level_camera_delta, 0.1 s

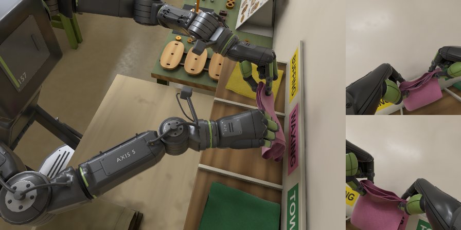R 240 489 313, 83 52 18, 55 -82 -15, 0, tips 15 36 126, 16 53 126, 6 45 63, -10 43 56, -22 42 51. L 252 488 422, 44 73 -53, -76 61 21, 0, tips 14 -31 124, 19 -48 125, 7 -45 63, -10 -43 56, -22 -42 51. Base. Camera 896, 3 82 57, 100 -4 0

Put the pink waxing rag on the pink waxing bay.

R517504494499500498500t501515495i502486495m500500501r500500500l501499501 L516505496500499500500t501489497i500511495m500500500r499500499l500500500 B500500500
